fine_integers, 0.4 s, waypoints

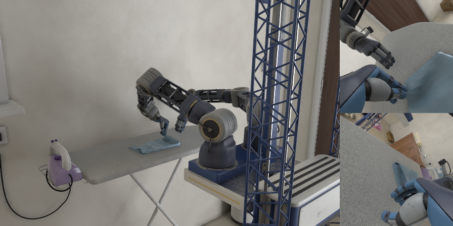R 776 -170 919, 17 16 -97, -50 86 5, 30, tips 13 18 104, 18 60 106, 4 61 105, -10 61 103. L 770 -39 925, 0 -5 -100, -8 100 -5, 0, tips 11 -36 105, 18 -40 105, 4 -39 106, -10 -38 103. Camera -620 1012 1498, 76 -60 -25, -62 -79 0
77634,-17023,91858,-7523,28366,1594,3006,1269,1808,10425,1754,6039,10553,374,6109,10533,-1037,6124,10251,77041,-3878,92513,-1309,31351,-819,0,1103,-3556,10548,1823,-3968,10466,391,-3926,10596,-1049,-3810,10255

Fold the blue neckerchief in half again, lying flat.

78079,-16516,92531,-6896,27771,3240,2991,1275,1781,10431,1755,6115,10554,374,6102,10536,-1039,6115,10253,77465,-4046,91959,-1308,31350,-827,0,1380,-5156,10003,1688,-3288,10168,403,-3456,10357,-1047,-3840,10251
